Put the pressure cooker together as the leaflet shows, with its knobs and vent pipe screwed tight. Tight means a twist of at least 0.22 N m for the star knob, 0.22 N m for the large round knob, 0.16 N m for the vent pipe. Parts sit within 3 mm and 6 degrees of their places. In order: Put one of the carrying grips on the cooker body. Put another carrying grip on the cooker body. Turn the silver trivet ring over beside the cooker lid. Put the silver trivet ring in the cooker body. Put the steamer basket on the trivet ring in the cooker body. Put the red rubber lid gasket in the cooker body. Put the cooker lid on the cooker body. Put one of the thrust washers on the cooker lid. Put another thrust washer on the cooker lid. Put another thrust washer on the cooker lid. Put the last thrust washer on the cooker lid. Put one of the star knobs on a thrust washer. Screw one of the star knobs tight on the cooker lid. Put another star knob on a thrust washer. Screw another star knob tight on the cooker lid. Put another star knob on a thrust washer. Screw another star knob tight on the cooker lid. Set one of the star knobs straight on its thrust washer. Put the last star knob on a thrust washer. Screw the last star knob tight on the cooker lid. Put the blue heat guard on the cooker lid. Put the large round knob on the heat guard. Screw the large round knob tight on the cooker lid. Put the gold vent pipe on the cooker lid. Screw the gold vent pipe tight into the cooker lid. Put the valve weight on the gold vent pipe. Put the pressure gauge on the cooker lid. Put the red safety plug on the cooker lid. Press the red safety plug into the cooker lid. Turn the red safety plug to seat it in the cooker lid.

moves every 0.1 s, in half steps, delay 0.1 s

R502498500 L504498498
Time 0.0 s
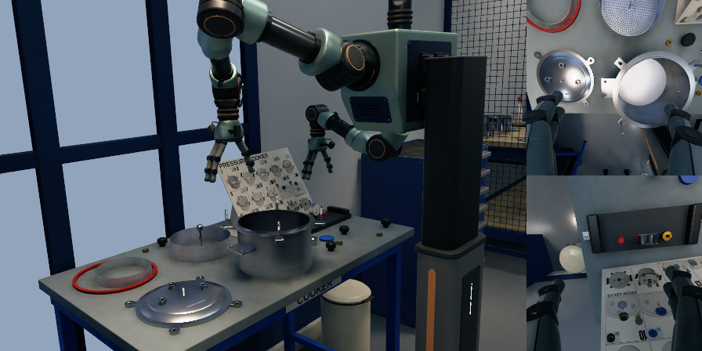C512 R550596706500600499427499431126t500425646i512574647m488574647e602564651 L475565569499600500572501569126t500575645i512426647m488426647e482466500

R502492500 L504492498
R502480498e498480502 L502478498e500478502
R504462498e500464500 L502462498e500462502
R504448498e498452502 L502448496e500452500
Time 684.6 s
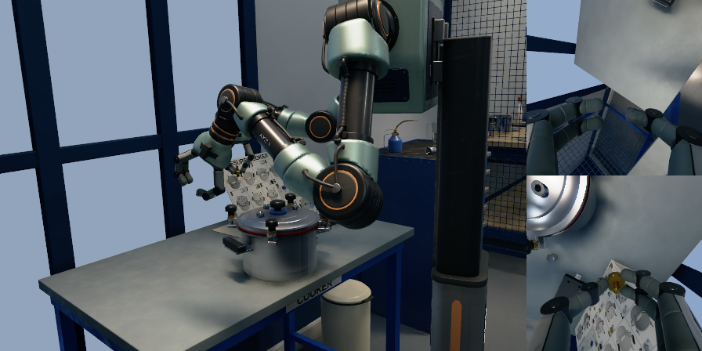C512 R476575632500600499402500519014t500484644i512516646m488515646e545538600 L458562505448581526573559464025t500522630i512480631m488480630e536552438

R498494498
hold
hold
hold
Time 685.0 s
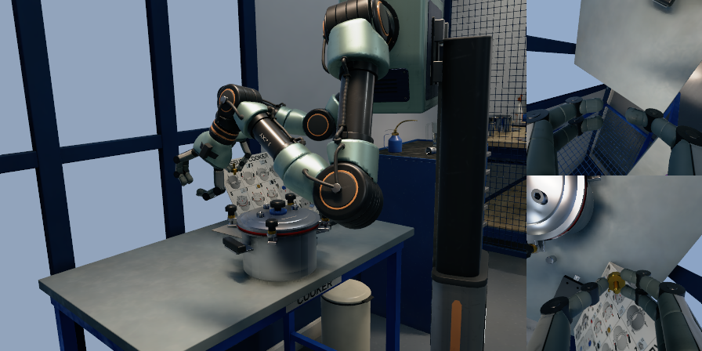C512 R474573631499600499402499519014t500484644i512516646m488515646e543537599 L459562505448581526573559464025t500522630i512480631m488480630e535552438

hold
hold
R504498500
Rt500519492i500482493m500484494
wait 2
B497500502
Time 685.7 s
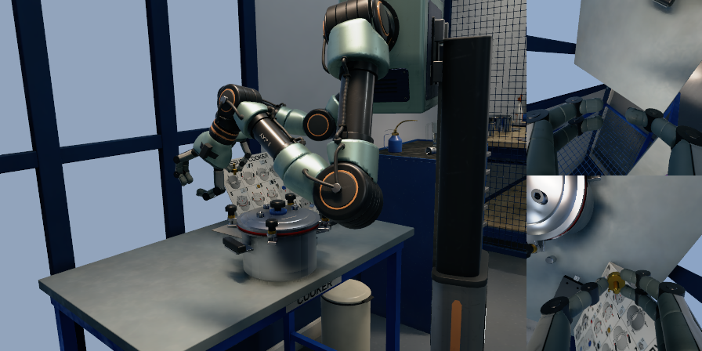C512 R474574631499600499402499519014t500484644i512516646m488515646e543538599 L458562505448581526573559464025t500522630i512480631m488480630e535552438

B487502510
B472504520
B459507530
B448508538
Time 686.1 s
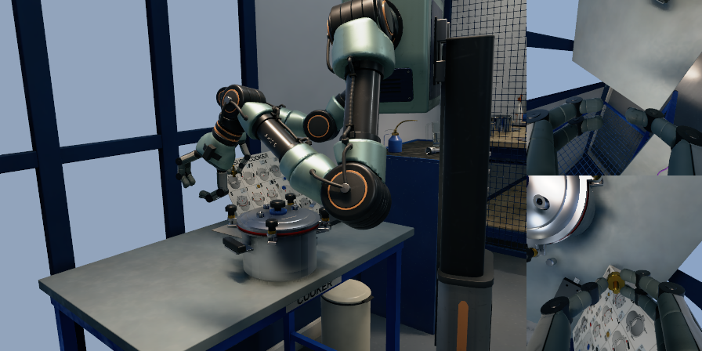C512 R474575626500600498401500516014t500484644i512516646m488515646e546538595 L462563500448582524574558466025t500522630i512480631m488480630e543551433

B441508543
R504496496502500500500 B438508546
B440508545
B445508541
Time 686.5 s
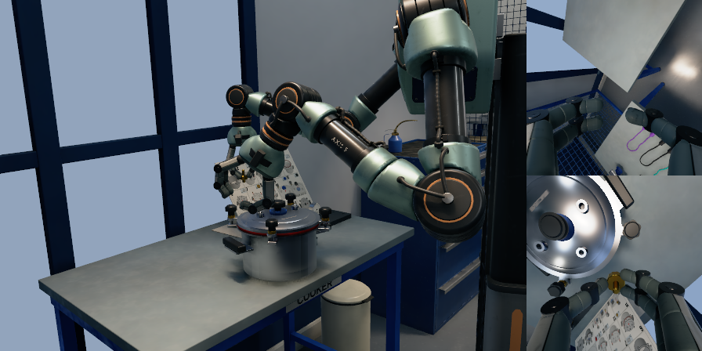C512 R485573596499600499400499504014t500484644i512516646m488515646e557538576 L488562470444581519577559475025t500522630i512480631m488480630e574551415

B453507535
R499500506 B466505526
B480503516
hold
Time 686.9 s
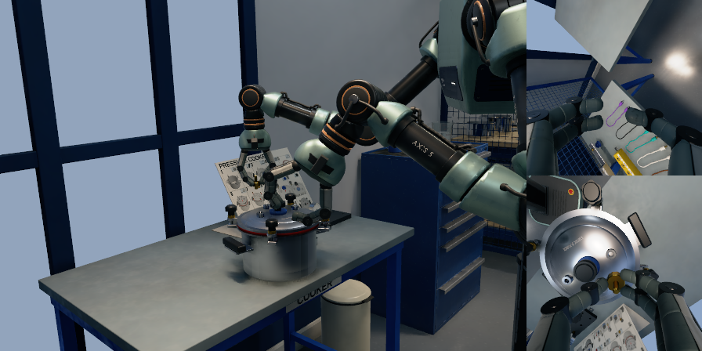C512 R494573575499600499400499494014t500484644i512516646m488515646e568537562 L510562449443581513579559483025t500522630i512480631m488480630e601552404

hold
hold
hold
hold
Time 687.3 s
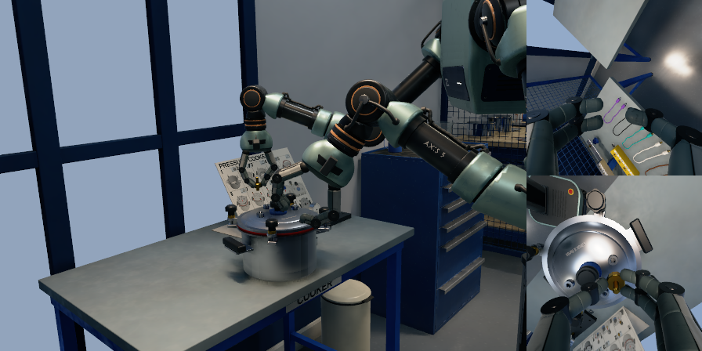C512 R494574573500600499400500493014t500484644i512516646m488515646e569537561 L511562448443581512580558484025t500522630i512480631m488480630e604552403

hold
hold
hold
hold
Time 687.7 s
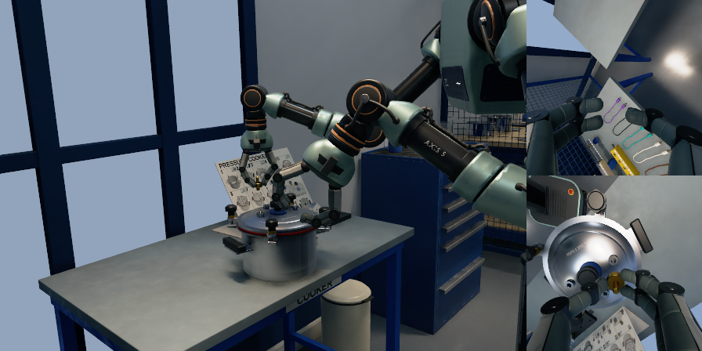C512 R495573573499600499400499493014t500484644i512516646m488515646e569538561 L512562448442581512579559484025t500522630i512480631m488480630e604551402

hold
R498512504
R497524506
R497536508
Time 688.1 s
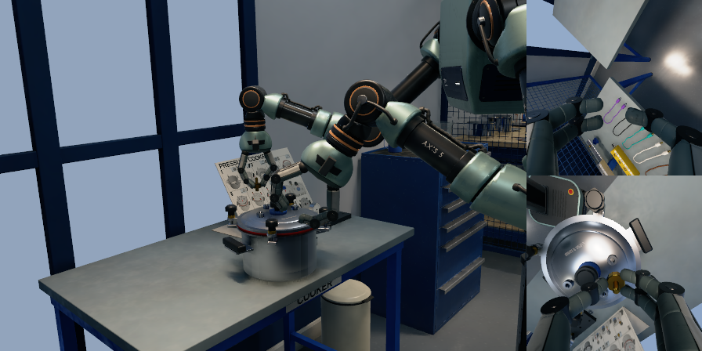C512 R494575573500600499400499493014t500484644i512516646m488515646e569537561 L511562448443581512580558484025t500522630i512480631m488480630e604552403

R495538508
R495534506
R496524504
R500510502
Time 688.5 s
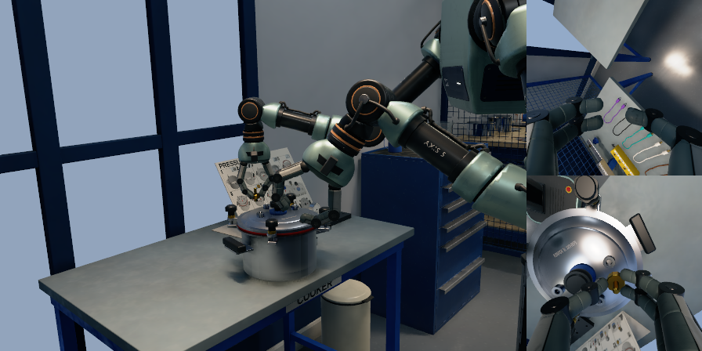C512 R492583575500600499400500493014t500484644i512515646m488515646e569537562 L512562448443581512579559484025t500522630i512480631m488480630e604552402

hold
hold
R504498500
hold
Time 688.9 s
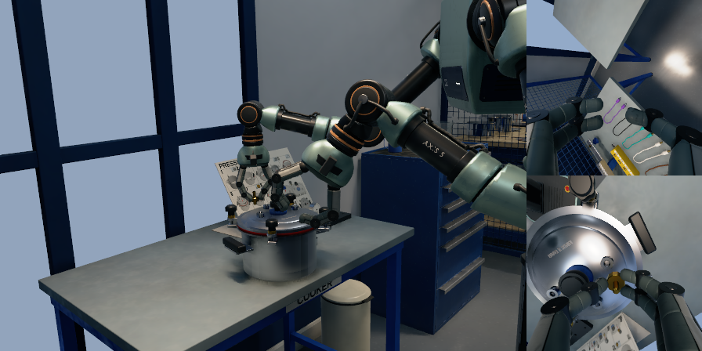C512 R492584575500600499400499493014t500484644i512515646m488515646e569538562 L512562448443581512579559484025t500522630i512480631m488480630e604552402

R508502497498500502500
R519508490494500501500
R525516486492500503500
R521518490
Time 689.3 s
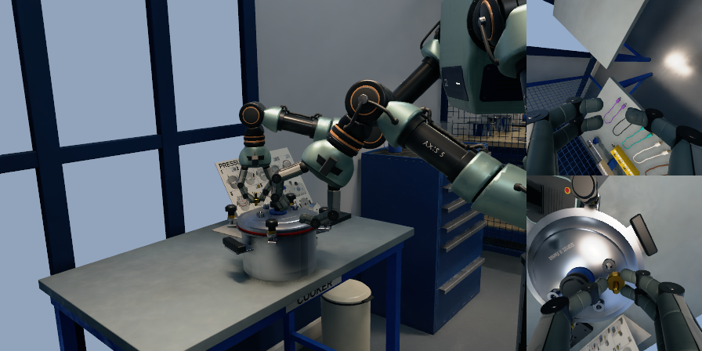C512 R493585574499600497400499493014t500484644i512515646m488515646e571539562 L512562448443581512580559484025t500522630i512480631m488480630e604552402

R512516495496500502500
R504510498
R502508500
R500508500
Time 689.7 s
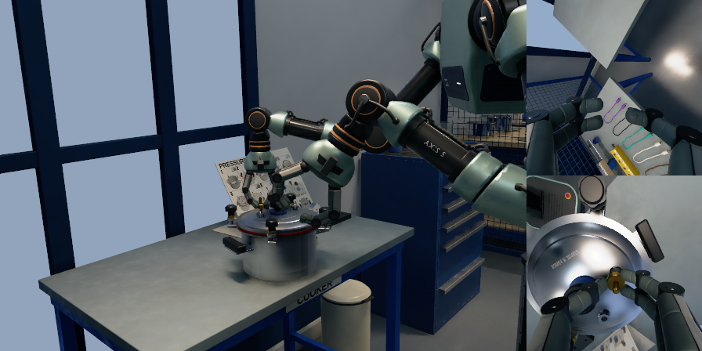C512 R496589572498600494400497493014t500484644i512515646m488515646e574542562 L512562448443581512579559484025t500522630i512480631m488480630e604552402

R502508498
R504506500t500518491m500485494
R508510501
hold
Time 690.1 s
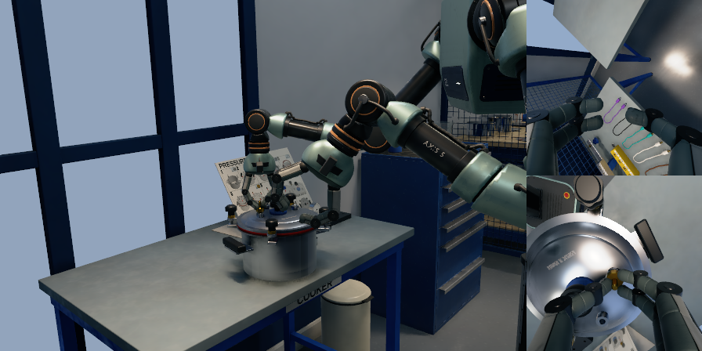C512 R495590572497600494400497493005t500490642i512513645m488511645e574542562 L512562448443581512579559484025t500522630i512480631m488480630e604552402

hold
R506508501
R506506501
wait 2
R506506499
R506506497
R508506497
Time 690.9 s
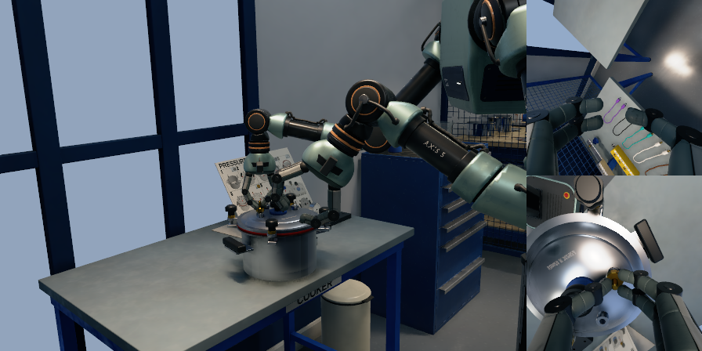C512 R495590572497600494400497493005t500490642i512513645m488511645e574542562 L512562448443581512579559484025t500522630i512480631m488480630e604552403

hold
R510506499
R510504501
R508506503
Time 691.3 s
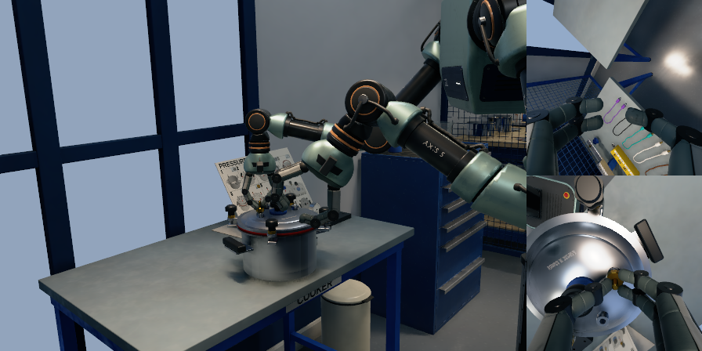C512 R495590572497600494400496493005t500490642i512513645m488512645e574542562 L512562448443581512579559484025t500522630i512480631m488480630e604552403

hold
R506506503
R502506502
R502506500
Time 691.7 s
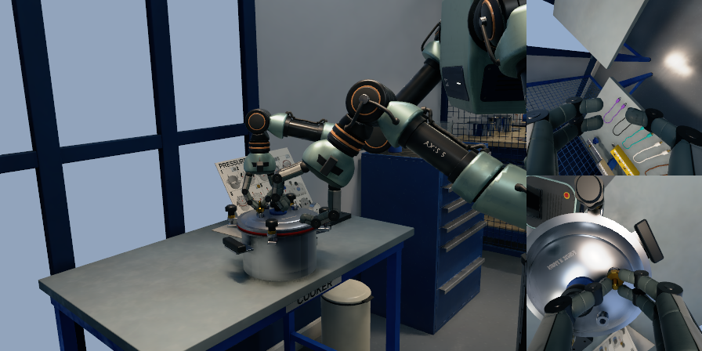C512 R495590572497600494400497493006t500490642i512513645m488512645e574542562 L512562448443581512579559484025t500522630i512480631m488480630e604552402

R502504498
hold
R504504496
R508504497
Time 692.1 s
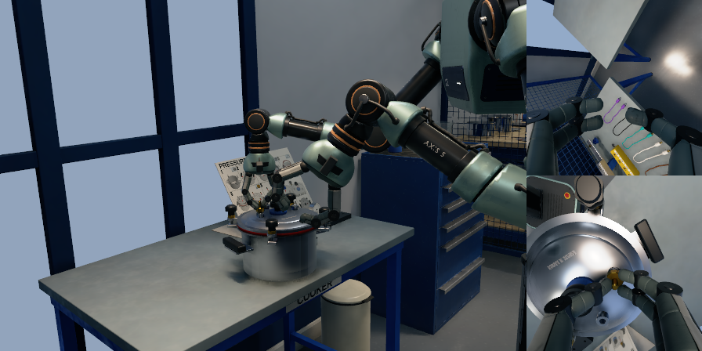C512 R495590572497600494400497493006t500489643i512513645m488511645e574541562 L512562448443581512579559484025t500522630i512480631m488480630e604552403

R510504497
R510504499
R510504501
hold
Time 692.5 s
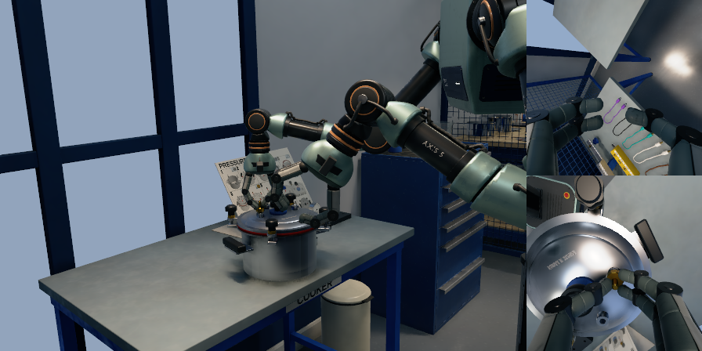C512 R495590572497600494400497493006t500490642i512513645m488512645e574542562 L511562448443581512580558484025t500522630i512480631m488480630e604552403

R508504503
R506504501
hold
R506504499
